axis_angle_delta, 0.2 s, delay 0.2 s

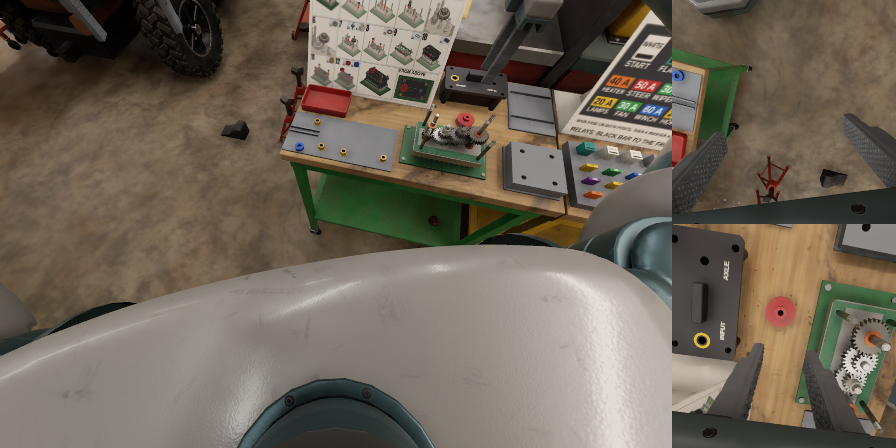R 595 -486 162, -1 1 -100, -93 38 1, 44. L 657 267 294, 0 0 -100, 0 100 0, 128. Head -10 69. Camera 111 -11 551, 35 -6 -93, -17 -98 0

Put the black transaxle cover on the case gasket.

right position: 7.2 -5.8 -1.8; rotation: -0.71 -0.70 0.06 0.7
left position: 0.0 0.0 0.0; rotation: -0.97 -0.26 0.00 0.1
